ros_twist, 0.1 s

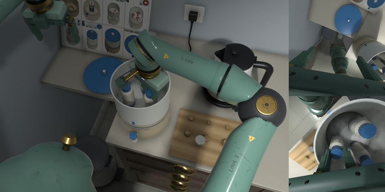R 462 -105 237, 0 0 -100, 59 80 0, 29. L 560 189 353, 0 0 -100, 0 -100 0, 110. Camera 60 -184 919, 49 12 -86, 14 -99 -6

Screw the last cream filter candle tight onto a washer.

right_twist: {linear: {x: 0.000, y: 0.000, z: 0.005}, angular: {x: 0.00, y: 0.00, z: 0.00}}
right_gripper: {position: 0.043}
left_twist: {linear: {x: 0.000, y: 0.000, z: 0.000}, angular: {x: 0.00, y: 0.00, z: 0.00}}
left_gripper: {position: 0.110}
